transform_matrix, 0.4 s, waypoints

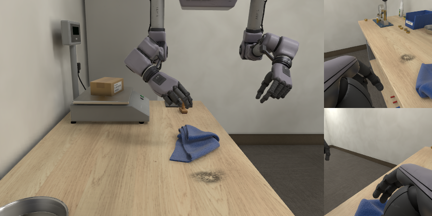R 398 -86 143, -23 56 -79, 85 52 12, 41, tips 15 19 124, 23 75 125, 5 75 126, -11 40 66, -27 38 60. L 362 190 163, 1 -50 -87, -99 -13 6, 24, tips 15 -19 124, 23 -74 126, 5 -43 75, -11 -40 66, -27 -38 60. Base. Camera 1278 -89 367, -96 -8 -27, -9 100 2
right matrix: -0.479 0.847 -0.230 0.398 0.645 0.518 0.562 -0.086 0.595 0.121 -0.794 0.143; gripper: 0.041; thumb: 0.015 0.019 0.124; index: 0.023 0.075 0.125; middle: 0.005 0.075 0.126; ring: -0.011 0.040 0.066; little: -0.027 0.038 0.060
left matrix: 0.142 -0.990 0.010 0.362 -0.858 -0.128 -0.498 0.190 0.494 0.062 -0.867 0.163; gripper: 0.024; thumb: 0.015 -0.019 0.124; index: 0.023 -0.074 0.126; middle: 0.005 -0.043 0.075; ring: -0.011 -0.040 0.066; little: -0.027 -0.038 0.060
base: 0.000 0.000 0.000

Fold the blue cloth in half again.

right matrix: -0.264 0.964 -0.037 0.489 0.800 0.240 0.550 -0.097 0.538 0.116 -0.835 0.138; little: -0.027 0.038 0.059
left matrix: 0.142 -0.990 0.010 0.361 -0.858 -0.128 -0.497 0.190 0.494 0.062 -0.867 0.163; index: 0.023 -0.073 0.126; ring: -0.012 -0.040 0.066
